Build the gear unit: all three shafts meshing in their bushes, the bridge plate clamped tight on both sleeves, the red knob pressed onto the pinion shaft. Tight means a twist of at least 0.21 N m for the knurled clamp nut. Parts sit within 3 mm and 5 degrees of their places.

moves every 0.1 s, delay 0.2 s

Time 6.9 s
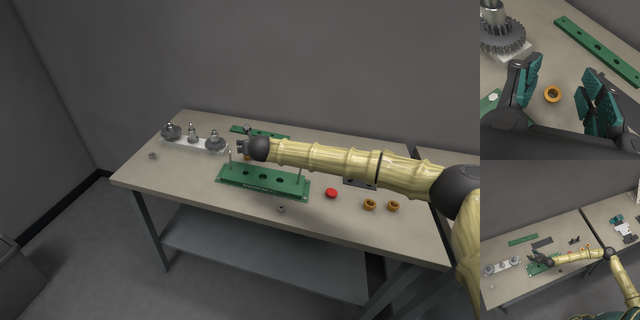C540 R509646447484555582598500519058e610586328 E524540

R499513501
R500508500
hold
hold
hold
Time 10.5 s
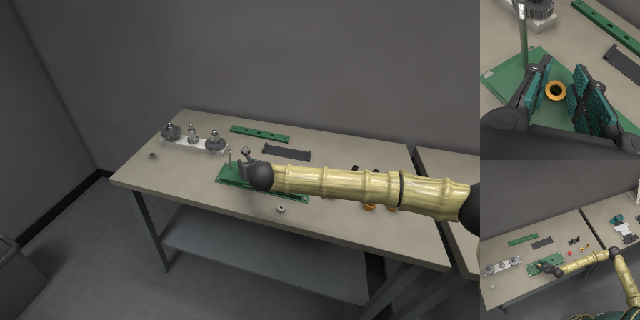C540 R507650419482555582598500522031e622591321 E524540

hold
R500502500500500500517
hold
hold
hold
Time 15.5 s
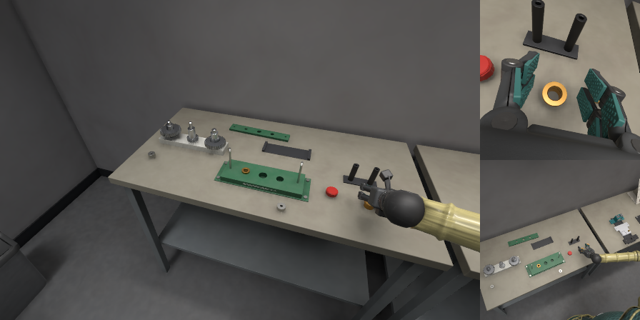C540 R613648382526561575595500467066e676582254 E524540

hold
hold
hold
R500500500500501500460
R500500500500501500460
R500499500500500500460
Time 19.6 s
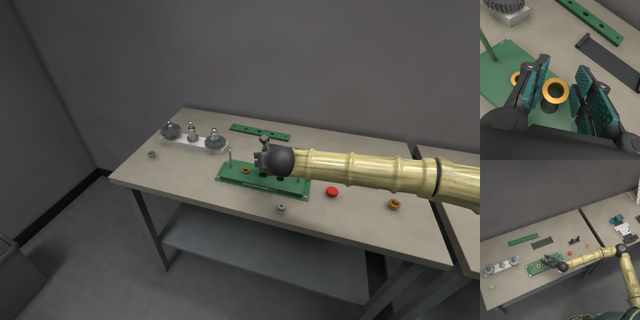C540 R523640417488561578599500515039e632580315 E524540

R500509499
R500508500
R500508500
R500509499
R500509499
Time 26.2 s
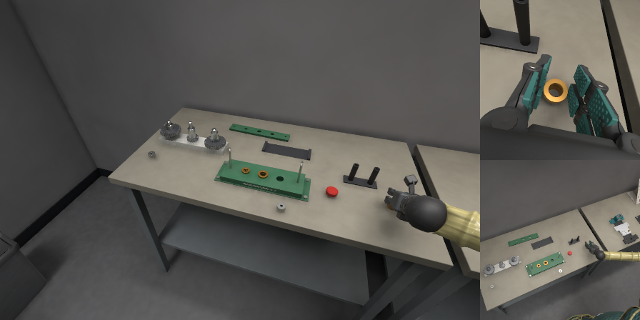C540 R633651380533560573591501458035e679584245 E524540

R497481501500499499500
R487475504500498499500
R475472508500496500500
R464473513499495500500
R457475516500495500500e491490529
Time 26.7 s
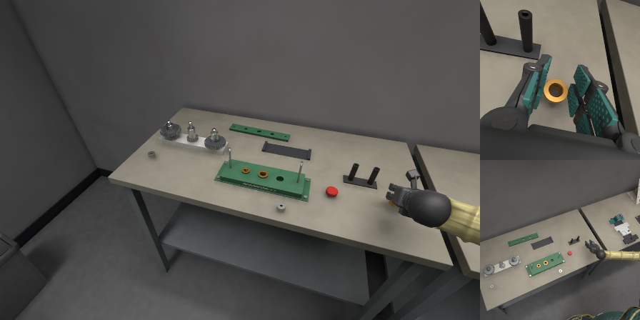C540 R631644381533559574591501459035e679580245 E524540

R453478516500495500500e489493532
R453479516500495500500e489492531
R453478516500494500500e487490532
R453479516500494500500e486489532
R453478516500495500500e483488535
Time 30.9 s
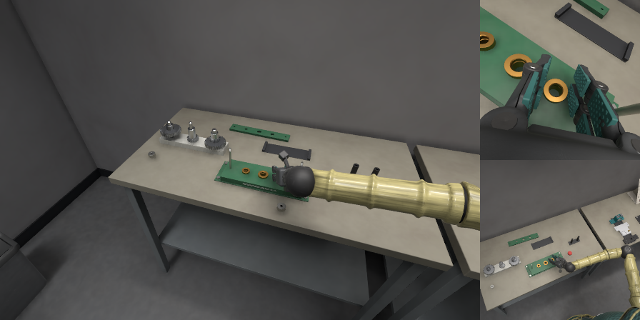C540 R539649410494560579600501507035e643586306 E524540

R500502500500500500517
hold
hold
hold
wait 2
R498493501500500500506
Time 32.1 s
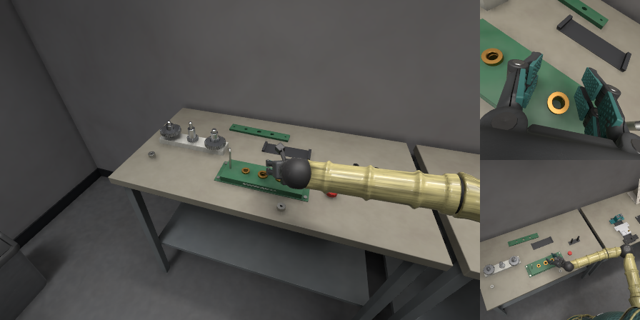C540 R535643413493560580600501509058e640583308 E524540

R465470528502497501500
R464471527502496500500e470489521
R465472527502496500500
R465472527502497500500
R465472527502497500500
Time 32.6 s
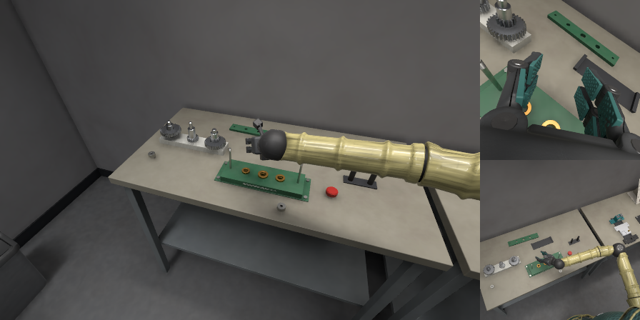C540 R516628428487558580599500515058e625575320 E524540

R465474527502496500500
R466478527502496501500
R466482527502496501500
R466488526502496500500
R467494525502496500500
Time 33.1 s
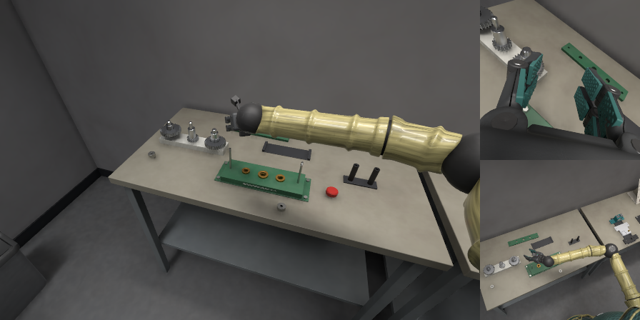C540 R497615443482556581598501522058e607568329 E524540

R470505523502497500500
R474515521501497500500
R477521518501497500500
R480522516502498501500
R485519511
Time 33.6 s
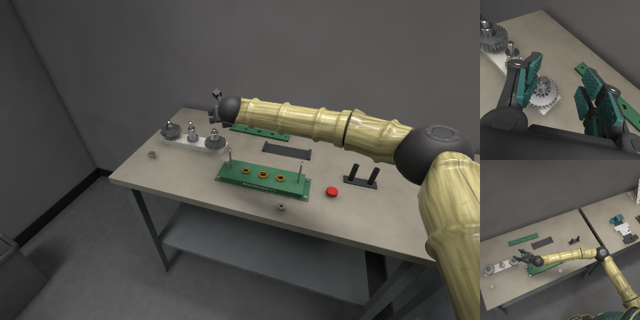C540 R481617456477554581596500528058e589569336 E524540

R491514507501499500500
R496507504
hold
hold
hold
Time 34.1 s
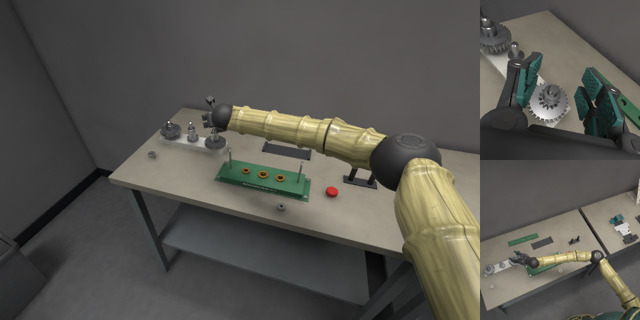C540 R475624460475553581595500530058e580576338 E524540

hold
hold
R501501499
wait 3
R498506503
R497512507
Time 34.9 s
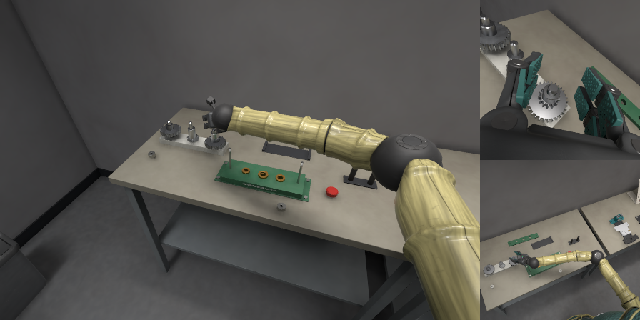C540 R475624460475553581595500530058e581576338 E524540

R497517508
R497519508
R497519505501499501500
R498517502e498515500
R501514501500500500500e500513499
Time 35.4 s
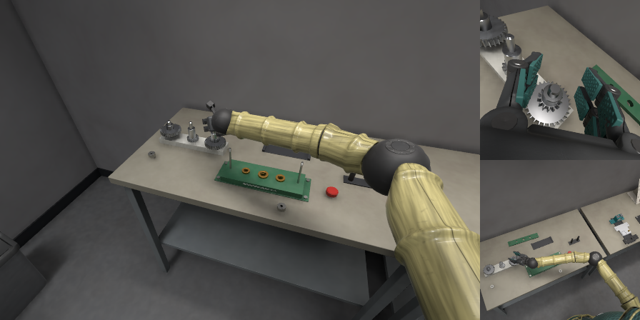C540 R474631463475553581595500530058e577580339 E524540

R500511500
R499506499
hold
hold
hold
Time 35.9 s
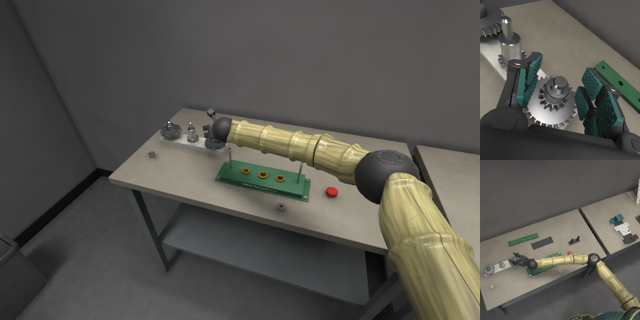C540 R474638464474553581595500530058e576586339 E524540

R500500500500500500460
R500500500500500500460
R500500500500500500460
R500499500500500500468
hold
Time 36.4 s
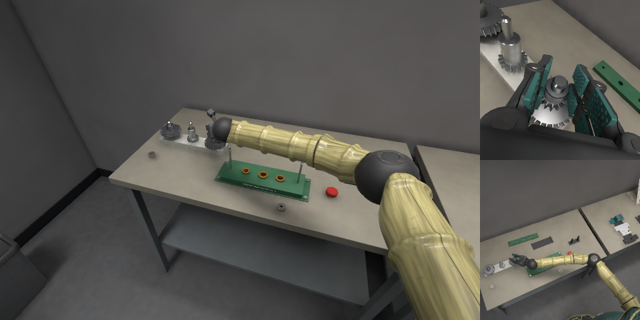C540 R474638464474553581595500530032e576586339 E524540

hold
R500494500
R500485500
R503475497
R507468490501501500500
R517465481
R526464473501502500500
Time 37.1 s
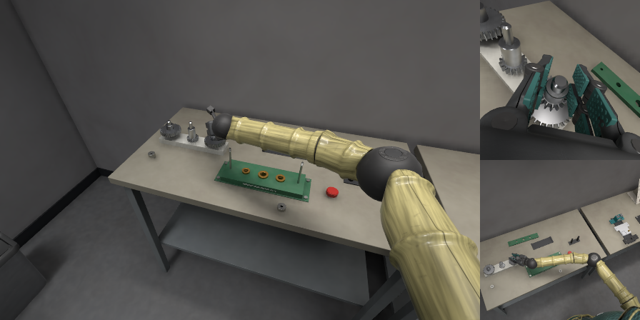C540 R474634463474553581595500530032e577583338 E524540

R532465469501503500500
R533466467501503500500
R533466467
R533465467501502501500
R534468466501503501500
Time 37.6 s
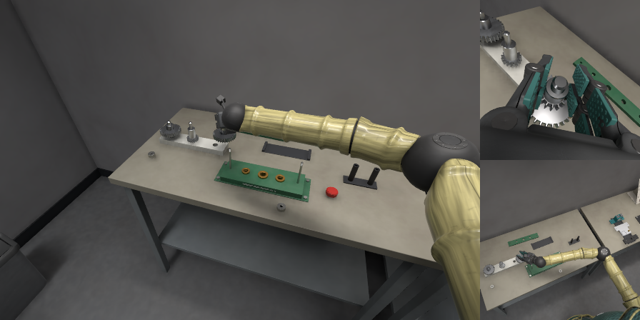C540 R487618450478553582596500526032e596572333 E524540

R535473464501504500500
R536483463501504500500
R537495462501504500500e539502477
R536511465501503500500e537514478
R532527469500503501500e531520481
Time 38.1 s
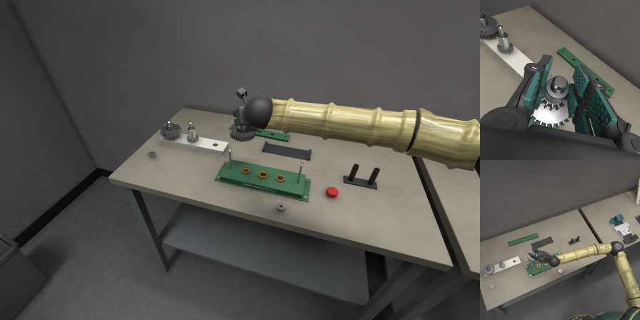C540 R506605431482553583598500521032e618562323 E524540

R526534474500503501500e525522484
R521534477
R515528483500502500500
R508521491
R502511496
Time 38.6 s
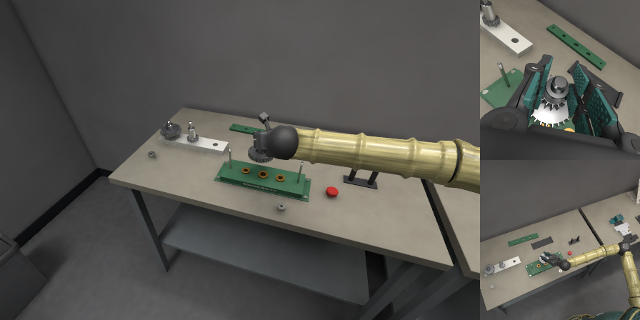C540 R522618416486553584599500516032e634571313 E524540

R500503498
hold
R500497498501500500500
hold
hold
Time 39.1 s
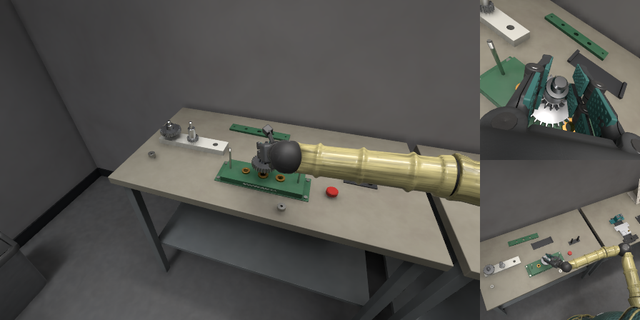C540 R524625414488553584599500514032e636576312 E524540

R499502498499500500500
R498507498
R498509499499500500500
R499507499
R500504498
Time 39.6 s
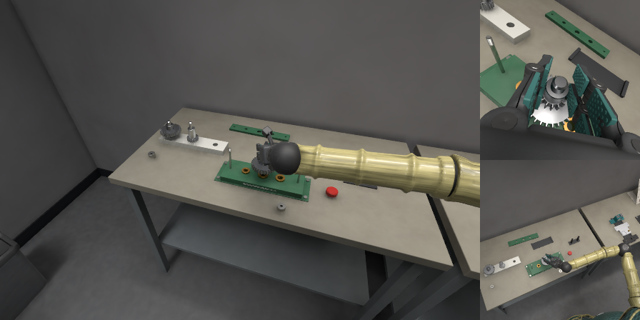C540 R523628414488554583599500514032e635577312 E524540

R500503498
R499505499
R499507499
R499506498
R500505498
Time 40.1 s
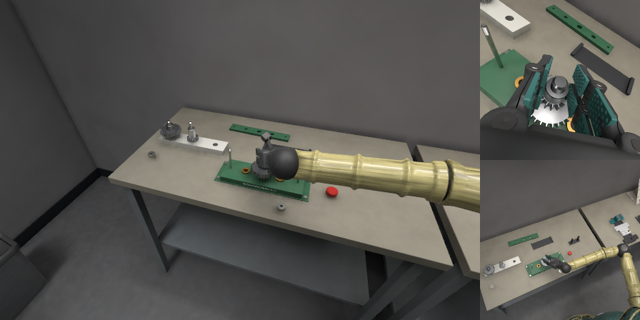C540 R523633414488555583599500514032e635580313 E524540

R500502499
hold
hold
R500502500500500500516
hold
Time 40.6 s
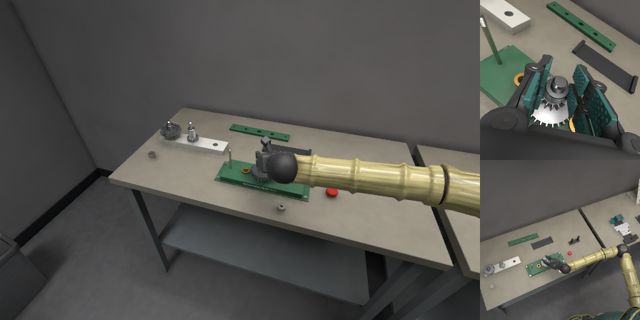C540 R523636414488554583599500514032e634582313 E524540

hold
hold
R499500499
hold
hold
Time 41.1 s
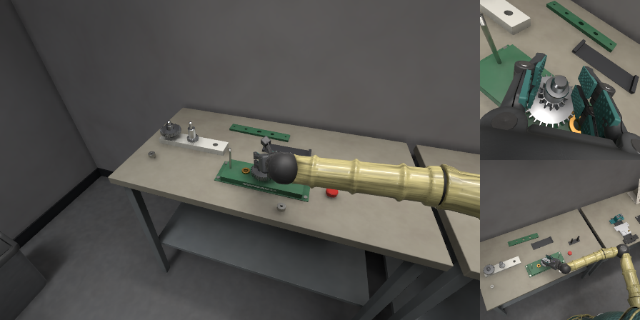C540 R523636414488554583599500514048e634582313 E524540

hold
R500490500
R500479500
R500467500
R500461499
R500457500
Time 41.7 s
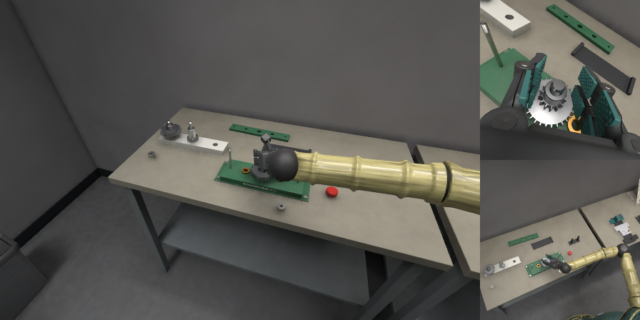C540 R523632414488554583599500514048e635579313 E524540

R500460500
R500469500
R500479500
R500490500
hold
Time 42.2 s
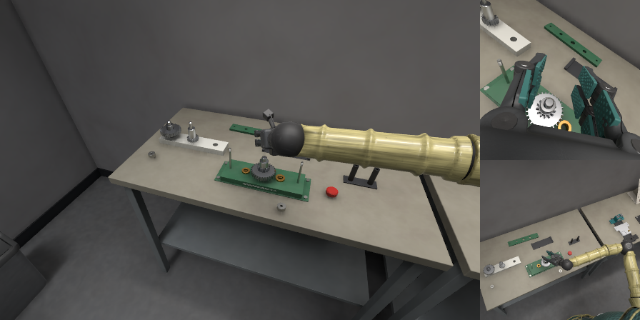C540 R523612414488554583599500515048e635565312 E524540

hold
B500500501
B500500508
B500500521
R498500501 B500500536
R497501501 B500500549
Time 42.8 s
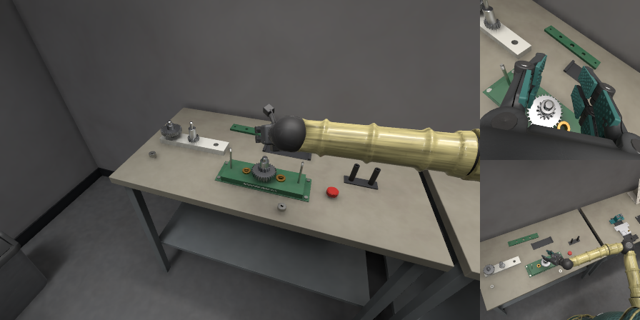C540 R523609414488554583599500515048e635564311 E524540

R497500501 B500500560
R498500500 B500500567
B500500572
R499500500 B500500574
B500500571
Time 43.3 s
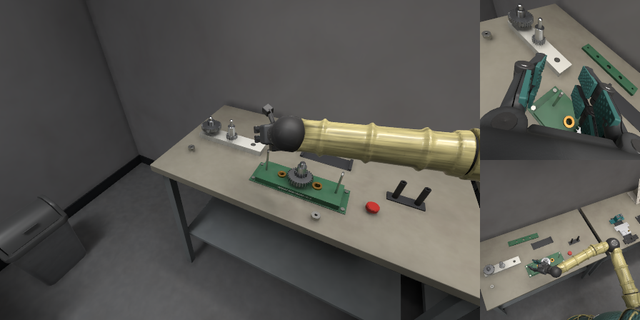C540 R523609414487554583599500515048e635564312 E524540

B500500565
B500500556
B500500544
R501500499 B500500530
R502499499 B500500516
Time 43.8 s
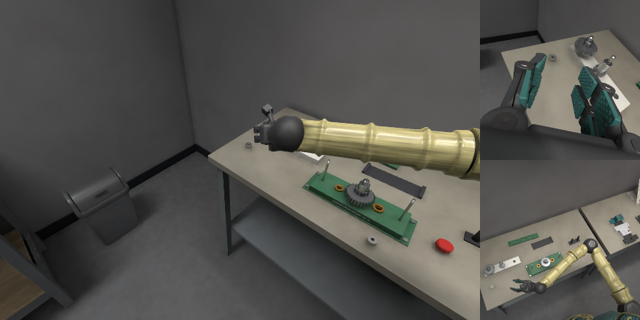C540 R523609414488555583599500514048e635563312 E524540

R503499499
hold
hold
hold
B500500500 E496500
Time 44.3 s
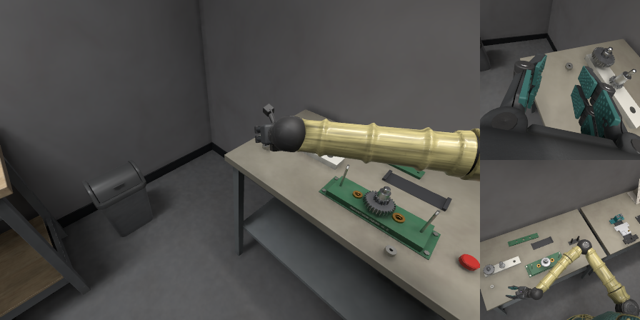C540 R523609414488554583599500514048e635563311 E524540

E477500
E445501
E412501
E390501
E385501
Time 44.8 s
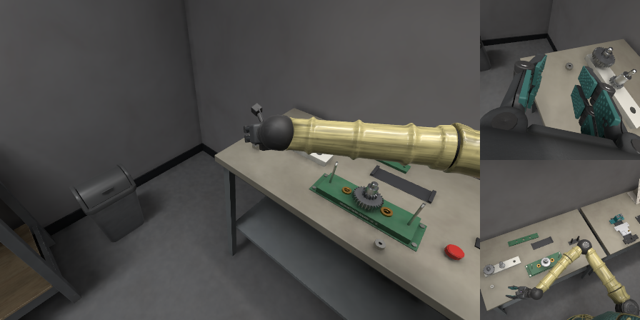C540 R508609415481554582597500523048e628563322 E520540

E400501
E431501
hold
hold
hold
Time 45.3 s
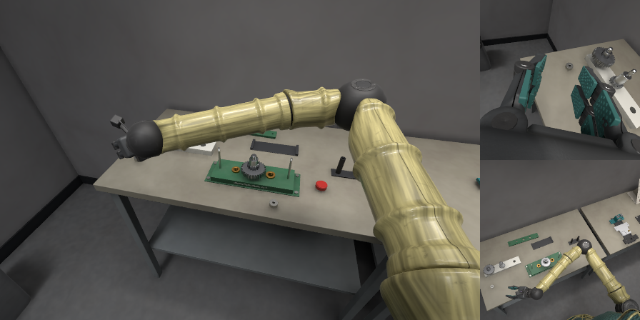C540 R411609392442554560572500570048e561563374 E489540

hold
hold
hold
R502500510500501500510
R505500521500502500500
R508501534500503500500
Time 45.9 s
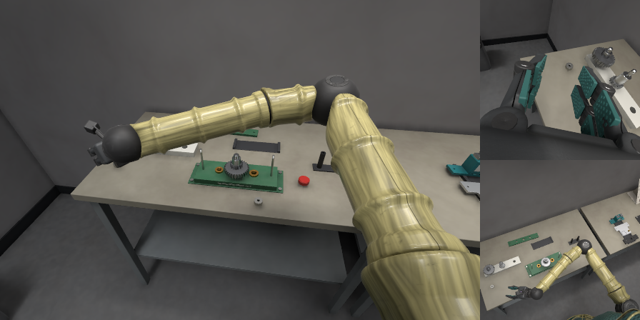C540 R402609387438554557568500573048e554563377 E486540

R510501543500503500500
R511501550500504500500
R512501553500504500500
R513501554501505500500
R513501553501505500500e506504500
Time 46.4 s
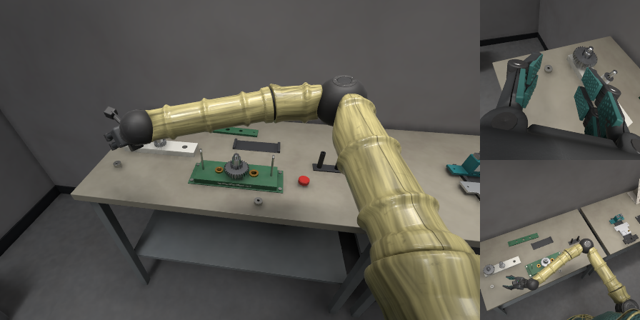C540 R407610409442555561573500569058e558563377 E486540

R512501552500505500500e504505500
R512502552500505500500e500507501
R511504550501504500500e497506501
R511507548501504500500
R510513543501505500500
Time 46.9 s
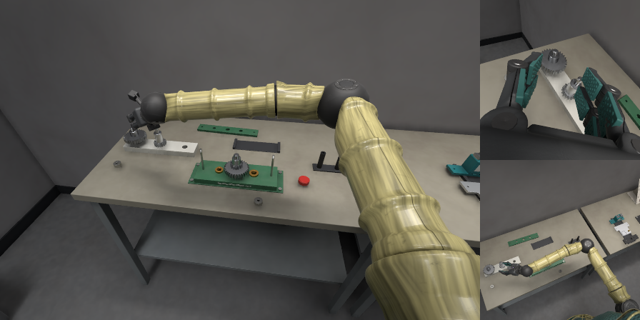C540 R414612438448555565578500562058e560566377 E486540

R508518537501505501500
R505527523500504501500
R503532511500504500500
R501527503
R499520499501502500500
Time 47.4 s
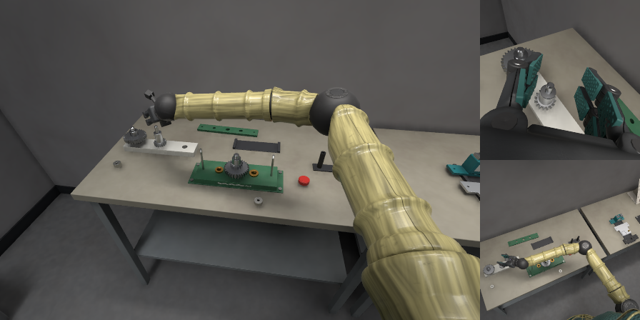C540 R418621457453554569583500556058e557571377 E486540

R499510498
hold
hold
hold
hold
hold
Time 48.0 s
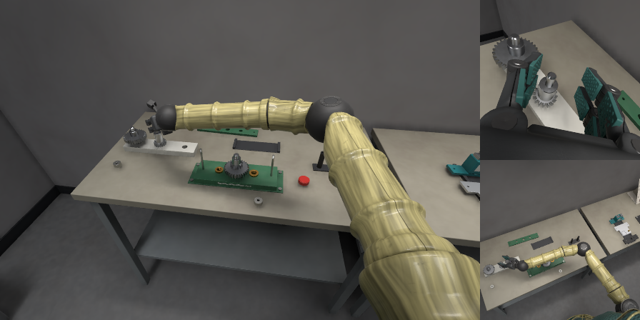C540 R418629457455554571584500554058e555576378 E486540

hold
R499499499
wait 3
R496506502
R492512505
R489518506
R490518506
R493518503
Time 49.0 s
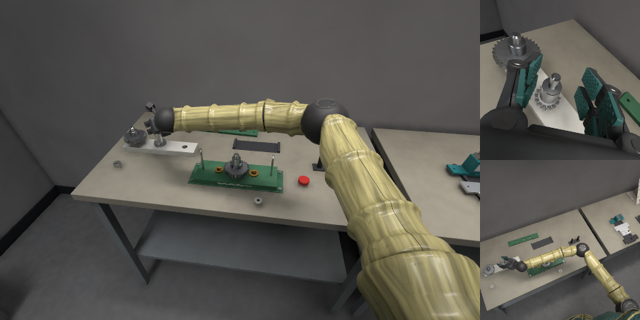C540 R416632458455554571584500554058e553578378 E486540

R497517501
R500515501
R500512500
hold
R500502499
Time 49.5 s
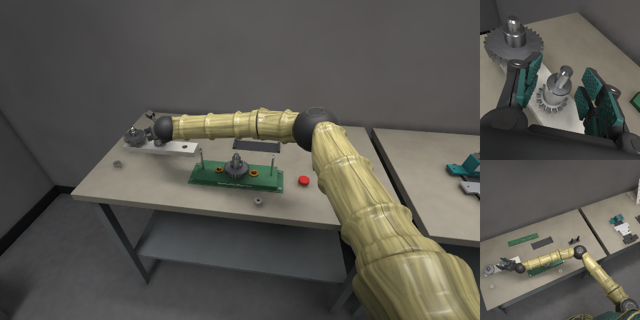C540 R413641460455554571584500554058e548583378 E486540

hold
R500500500499500500500
hold
hold
R499499499500500500460
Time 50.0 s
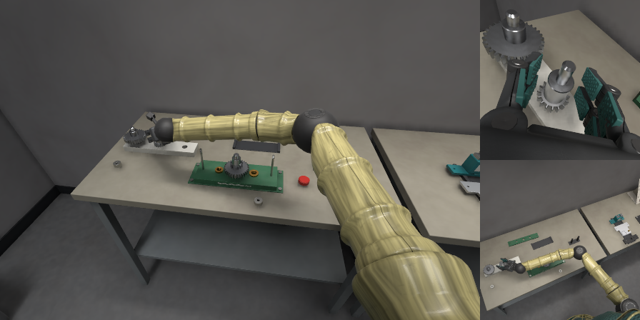C540 R413642460455554571584500554058e548584378 E486540

R500499500500500500460
R500500500500500500460
R500500500500500500467
R499499499
R499491500
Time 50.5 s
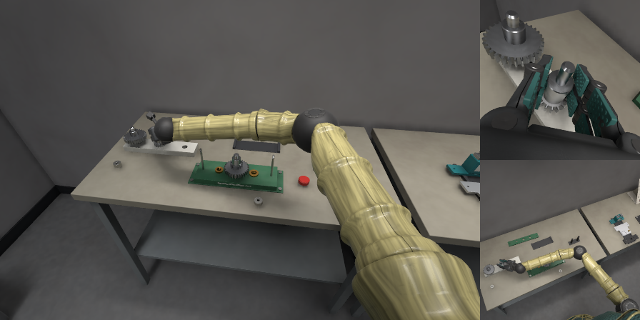C540 R413642460455554571584500554032e548584378 E486540

R500482499
R502471499500501501500
R506465495501504501500e507485501
R519468488501507500500e519486500
R533475479500510500500
R542477475500512500500
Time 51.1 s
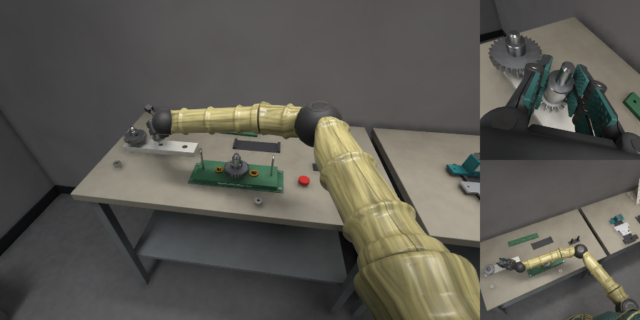C540 R414632459456554572586501552032e550579378 E486540

R544478474500513500500
R543480474500513500500
R543480474500513500500
R544480473500513500500
R544481473500513500500
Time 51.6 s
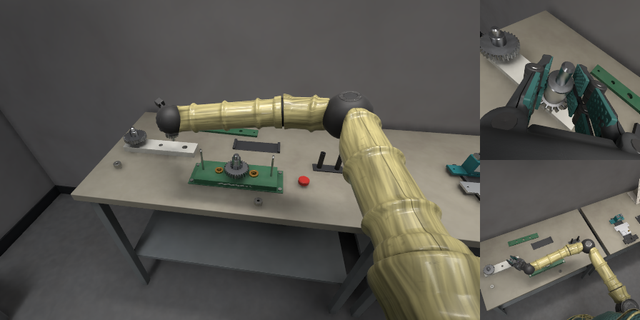C540 R435621446472554579594500533032e567572377 E486540

R544481473500513500500e527491494
R544481473500513499500e524493494
R545482473500514499500e522492494
R544484473500514500500e523489493
R544491472500516500500e519494494
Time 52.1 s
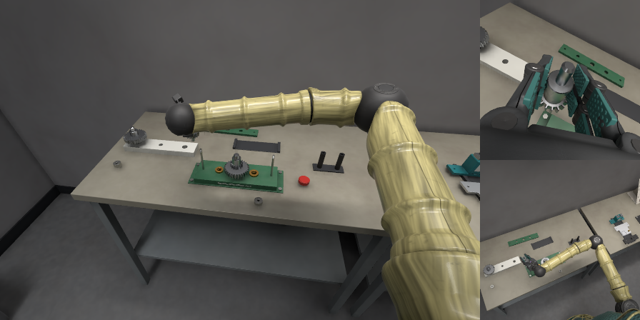C540 R459611432491554583599500511032e582566374 E486540

R543501474500517500500e514499495
R532519481500517500500e503508500
R519536489500516499500e491519505
R508543495500514499500
R502541498500510499500
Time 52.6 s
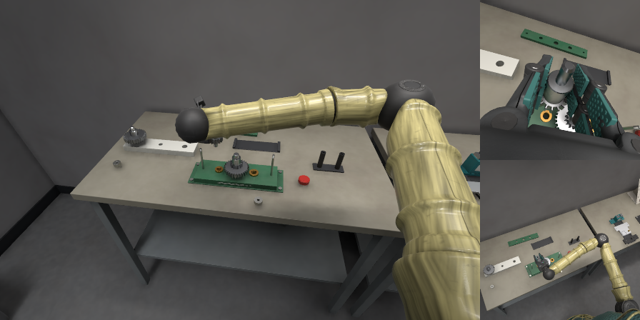C540 R481610419514555583599501483032e591565372 E486540

R500529498500506500500
R500519498
R500509498
hold
hold
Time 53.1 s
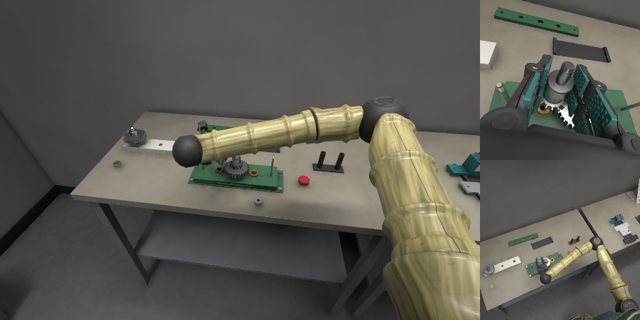C540 R483629418527555579595500468032e584575374 E486540

hold
R496503499500499500500
R493509500499499501500
R493511500499499501500
R497508499
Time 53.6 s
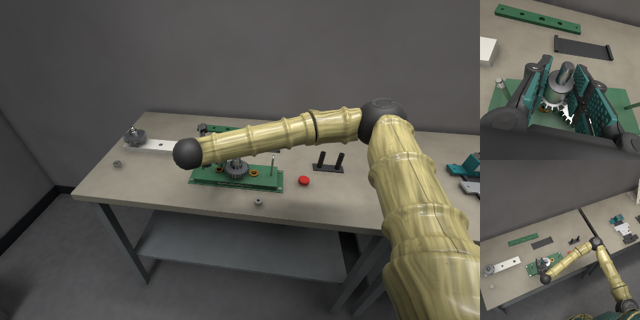C540 R482631418526555579595500469032e584576374 E486540

R499506498
R500506499
R499508499
R500508499
R500508499
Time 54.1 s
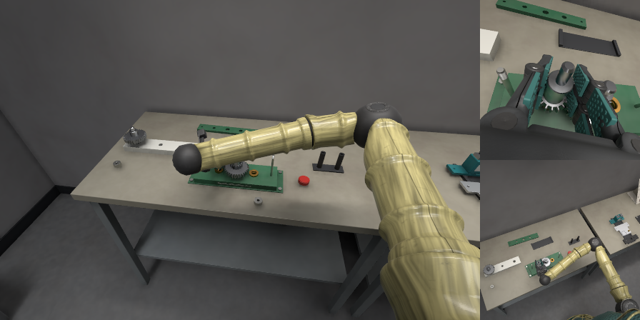C540 R481637418525556579595500469032e583579374 E486540

R500508499
hold
hold
hold
R500504500499500500516
